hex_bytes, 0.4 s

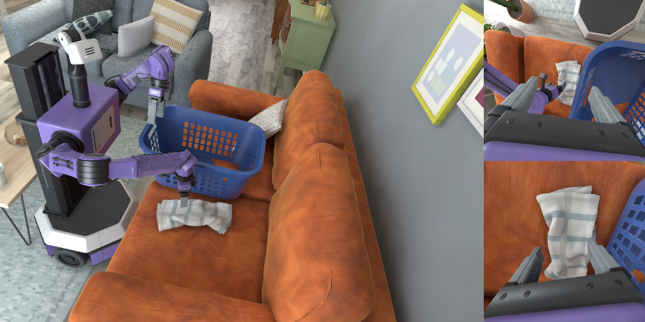R -65 1033 902, 1 100 3, -24 -3 97, 80. L -205 737 1031, -4 95 -31, 12 31 94, 94. Camera 1202, 12 65 75, 98 -18 0

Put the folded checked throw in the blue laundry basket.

A0C8857D77B0990AD624D800800800800800800000
